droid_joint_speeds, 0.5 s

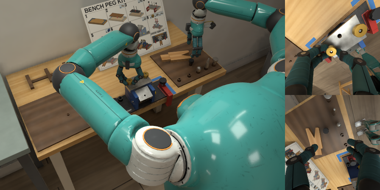R joints 77 69 -56 92 87 -92 -118, 514 -308 142, 0 0 -100, -93 38 0, 76, tips 0 -47 146, 12 46 147, -12 46 147. L joints 97 37 -76 87 -90 86 -63, 491 34 126, -2 0 -100, -68 -73 1, 15, tips 0 16 145, 12 -18 146, -12 -15 146. Torso joints 460. Base. Camera -182 425 934, 54 -37 -75, -53 -85 3

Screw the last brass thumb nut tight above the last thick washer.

[0.00, 0.00, 0.00, 0.00, 0.00, 0.00, 0.00, 0.39, 0.000, 0.000, 0.000, 0.000, 0.000, 0.000, 0.000, 0.000, 0.000, 0.00, 0.00, 0.00, 0.02, 0.00, 0.01, -0.37, 1.00, 0.000, 0.000, 0.000, 0.000, 0.000, 0.000, 0.000, -0.002, 0.002, 0.000, 0.000, 0.000, 0.000]
